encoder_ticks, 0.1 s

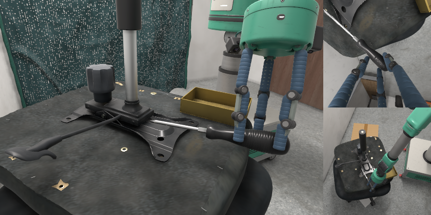R joints -48 47 37 71 -3 3 -77, 592 634 656, 25 28 -93, -74 -57 -37, 50. Torso joints 155. Camera 859 807 829, -41 -81 -43, -90 44 3
1496,2586,2466,2857,2019,2080,1167,50,155

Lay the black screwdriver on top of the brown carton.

1490,2540,2496,2903,2026,2053,1159,41,155
